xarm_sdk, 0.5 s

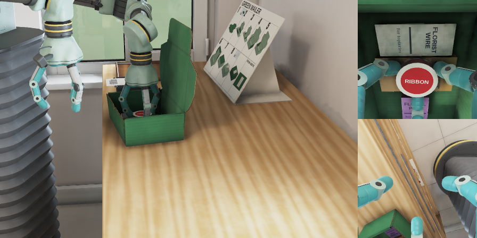R 444 -239 950, 0 0 -100, -87 50 0, 74, tips 0 -45 147, 39 23 146, -39 22 147. L 509 91 811, 0 0 -100, 45 89 0, 49, tips 0 33 146, 29 -17 146, -27 -15 146. Base. Camera 1042 -1345 1355, -27 90 -34, 96 28 0
right.set_servo_cartesian([444.3, -239.3, 950.4, 179.9, 0.1, -119.9])
right.set_gripper_position(441)
right.move_thumb(0.0, -44.5, 146.9)
right.move_index(38.6, 22.7, 146.4)
right.move_middle(-39.5, 22.1, 146.6)
left.set_servo_cartesian([508.8, 91.4, 811.5, 180.0, 0.3, 153.0])
left.set_gripper_position(293)
left.move_thumb(0.0, 32.5, 146.1)
left.move_index(29.0, -16.7, 146.0)
left.move_middle(-27.4, -15.3, 145.8)
base.move(0.0, 0.0, 0.0)

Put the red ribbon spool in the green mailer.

right.set_servo_cartesian([444.4, -239.3, 950.4, 179.9, 0.1, -119.9])
right.set_gripper_position(443)
right.move_thumb(0.0, -44.6, 147.0)
right.move_index(38.4, 22.9, 146.2)
right.move_middle(-40.0, 22.1, 146.5)
left.set_servo_cartesian([508.5, 91.1, 811.2, 180.0, 0.3, 153.0])
left.set_gripper_position(437)
left.move_thumb(0.0, 43.7, 146.2)
left.move_index(41.3, -23.7, 146.0)
left.move_middle(-38.0, -21.5, 146.0)
base.move(0.0, 0.1, 0.0)
